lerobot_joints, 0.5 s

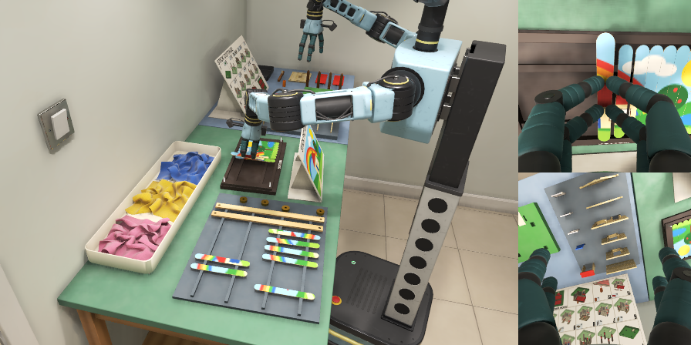R joints 90 48 -65 91 -89 115 134, 495 -253 321, 0 0 -100, 0 100 0, 112, tips 19 -66 131, 19 66 131, -19 66 131, -19 -66 131. L joints 84 39 -103 89 -100 68 -17, 533 170 62, 12 -3 -99, 33 -94 7, 1, tips 19 9 129, 19 -8 129, -19 -8 129, -19 9 130. Torso joints 713. Base. Camera -69 1231 798, 39 -74 -56, -88 -48 2
{"right_j1.pos": 90.0, "right_j2.pos": 47.8, "right_j3.pos": -64.8, "right_j4.pos": 91.3, "right_j5.pos": -89.4, "right_j6.pos": 115.1, "right_j7.pos": 133.6, "right_grip.pos": 100, "right_thumb_x.pos": 18.6, "right_thumb_y.pos": -65.8, "right_thumb_z.pos": 131.2, "right_index_x.pos": 18.6, "right_index_y.pos": 65.7, "right_index_z.pos": 131.2, "right_middle_x.pos": -18.6, "right_middle_y.pos": 65.7, "right_middle_z.pos": 131.2, "right_ring_x.pos": -18.6, "right_ring_y.pos": -65.7, "right_ring_z.pos": 131.2, "left_j1.pos": 83.9, "left_j2.pos": 38.8, "left_j3.pos": -102.7, "left_j4.pos": 89.0, "left_j5.pos": -99.7, "left_j6.pos": 67.8, "left_j7.pos": -17.2, "left_grip.pos": 1, "left_thumb_x.pos": 18.5, "left_thumb_y.pos": 8.9, "left_thumb_z.pos": 129.2, "left_index_x.pos": 18.6, "left_index_y.pos": -8.2, "left_index_z.pos": 129.5, "left_middle_x.pos": -18.6, "left_middle_y.pos": -8.4, "left_middle_z.pos": 129.3, "left_ring_x.pos": -18.6, "left_ring_y.pos": 8.7, "left_ring_z.pos": 129.6, "t1.pos": 712.9, "forward.pos": 0.0, "left.pos": 0.0, "turn_left.pos": 0.0}

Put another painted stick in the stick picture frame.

{"right_j1.pos": 90.0, "right_j2.pos": 47.8, "right_j3.pos": -64.8, "right_j4.pos": 91.3, "right_j5.pos": -89.4, "right_j6.pos": 115.1, "right_j7.pos": 133.6, "right_grip.pos": 100, "right_thumb_x.pos": 18.6, "right_thumb_y.pos": -65.8, "right_thumb_z.pos": 131.2, "right_index_x.pos": 18.6, "right_index_y.pos": 65.7, "right_index_z.pos": 131.2, "right_middle_x.pos": -18.6, "right_middle_y.pos": 65.7, "right_middle_z.pos": 131.2, "right_ring_x.pos": -18.6, "right_ring_y.pos": -65.7, "right_ring_z.pos": 131.2, "left_j1.pos": 82.7, "left_j2.pos": 41.3, "left_j3.pos": -103.9, "left_j4.pos": 94.6, "left_j5.pos": -105.0, "left_j6.pos": 63.7, "left_j7.pos": -12.3, "left_grip.pos": 0, "left_thumb_x.pos": 18.6, "left_thumb_y.pos": -3.4, "left_thumb_z.pos": 123.3, "left_index_x.pos": 18.6, "left_index_y.pos": 12.2, "left_index_z.pos": 118.0, "left_middle_x.pos": -18.6, "left_middle_y.pos": 11.0, "left_middle_z.pos": 118.3, "left_ring_x.pos": -18.6, "left_ring_y.pos": -11.6, "left_ring_z.pos": 117.7, "t1.pos": 712.9, "forward.pos": 0.1, "left.pos": 0.0, "turn_left.pos": 0.0}
